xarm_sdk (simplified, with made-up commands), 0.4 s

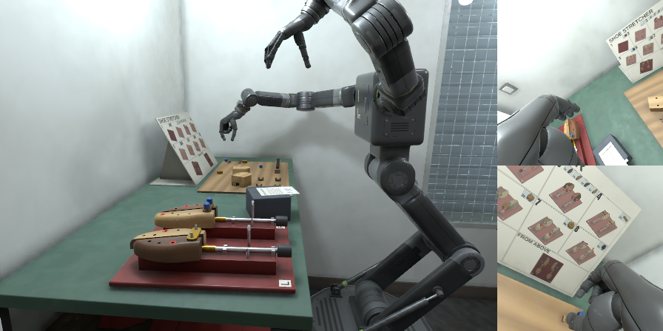R 630 -323 143, -1 0 -100, 99 -16 -1, 13, tips 15 27 125, 15 67 125, 7 43 74, -10 40 66, -22 39 59. L 358 224 444, 0 0 -100, -100 -10 0, 96, tips 15 12 123, 21 -106 124, 4 -106 125, -13 -107 122, -28 -104 102. Base. Camera 375 1246 361, 10 -97 -22, -100 -10 0
right.set_servo_cartesian([630.4, -322.9, 143.2, -179.6, 0.0, 80.9])
right.set_gripper_position(116)
right.move_thumb(15.2, 26.9, 124.8)
right.move_index(15.2, 66.6, 125.4)
right.move_middle(6.6, 43.4, 74.1)
right.move_ring(-10.0, 40.1, 65.7)
right.move_little(-21.6, 38.8, 59.3)
left.set_servo_cartesian([358.3, 223.7, 444.1, 179.9, -0.1, -84.3])
left.set_gripper_position(850)
left.move_thumb(15.1, 12.0, 123.1)
left.move_index(21.1, -105.7, 124.2)
left.move_middle(4.0, -106.2, 125.3)
left.move_ring(-12.5, -106.9, 121.5)
left.move_little(-28.1, -104.4, 102.2)
base.move(0.0, 0.0, 0.0)

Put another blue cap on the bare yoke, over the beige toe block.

right.set_servo_cartesian([655.1, -402.3, 97.9, -179.8, -0.2, 82.6])
right.set_gripper_position(114)
right.move_thumb(14.5, 27.5, 124.8)
right.move_index(14.8, 65.7, 125.4)
right.move_middle(6.5, 43.5, 73.4)
right.move_ring(-10.1, 40.1, 65.4)
right.move_little(-21.2, 38.9, 59.1)
left.set_servo_cartesian([358.4, 223.6, 444.0, 179.9, -0.2, -84.3])
base.move(0.0, -0.1, 0.0)
